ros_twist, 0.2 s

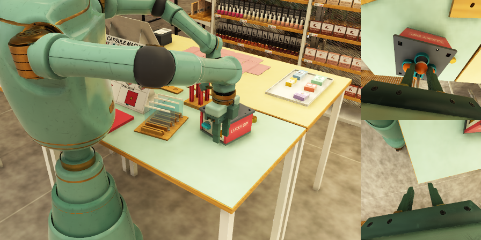R 507 -130 222, 0 0 -100, 61 80 0, 37. L 529 257 154, 24 -25 -94, 73 69 0, 30. Base. Camera 437 -1048 831, -5 85 -52, 100 5 0

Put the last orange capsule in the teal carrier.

right_twist: {linear: {x: 0.000, y: 0.000, z: 0.000}, angular: {x: 0.00, y: 0.00, z: 0.00}}
right_gripper: {position: 0.037}
left_twist: {linear: {x: -0.001, y: -0.004, z: -0.033}, angular: {x: 0.00, y: 0.00, z: 0.00}}
left_gripper: {position: 0.024}
cmd_vel: {linear: {x: 0.000, y: 0.000}, angular: {z: 0.00}}
